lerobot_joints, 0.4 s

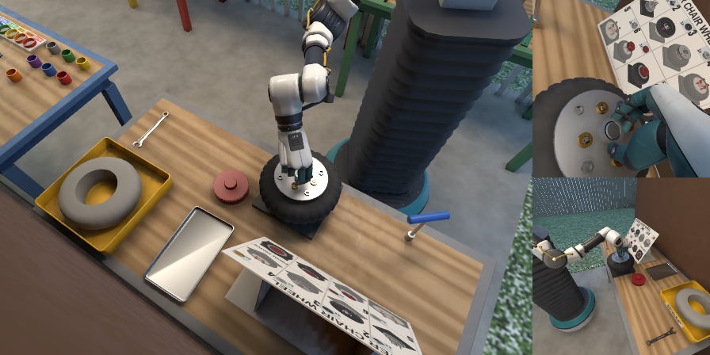R joints 13 39 90 52 -67 -24, 498 -420 142, 2 -1 -100, 93 37 1, 23, tips 14 28 124, 26 69 127, 6 61 125, -10 43 55, -22 42 51. Torso joints 462. Base. Camera 961 -440 887, -51 -7 -86, -13 99 -1
{"j1.pos": 13.1, "j2.pos": 38.6, "j3.pos": 89.7, "j4.pos": 52.2, "j5.pos": -67.4, "j6.pos": -23.7, "grip.pos": 24, "thumb_x.pos": 13.9, "thumb_y.pos": 27.7, "thumb_z.pos": 124.3, "index_x.pos": 26.0, "index_y.pos": 69.3, "index_z.pos": 127.0, "middle_x.pos": 5.9, "middle_y.pos": 61.5, "middle_z.pos": 125.2, "ring_x.pos": -10.0, "ring_y.pos": 43.3, "ring_z.pos": 55.3, "little_x.pos": -21.5, "little_y.pos": 41.9, "little_z.pos": 50.6, "t1.pos": 462.3, "forward.pos": 0.0, "left.pos": 0.0, "turn_left.pos": 0.0}

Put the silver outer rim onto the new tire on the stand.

{"j1.pos": 13.0, "j2.pos": 38.3, "j3.pos": 89.5, "j4.pos": 52.2, "j5.pos": -67.5, "j6.pos": -23.9, "grip.pos": 8, "thumb_x.pos": 18.8, "thumb_y.pos": 57.7, "thumb_z.pos": 113.3, "index_x.pos": 21.0, "index_y.pos": 45.2, "index_z.pos": 119.9, "middle_x.pos": 5.7, "middle_y.pos": 48.4, "middle_z.pos": 119.0, "ring_x.pos": -10.1, "ring_y.pos": 43.4, "ring_z.pos": 55.3, "little_x.pos": -21.3, "little_y.pos": 41.9, "little_z.pos": 50.6, "t1.pos": 462.3, "forward.pos": -0.1, "left.pos": -0.1, "turn_left.pos": 0.0}
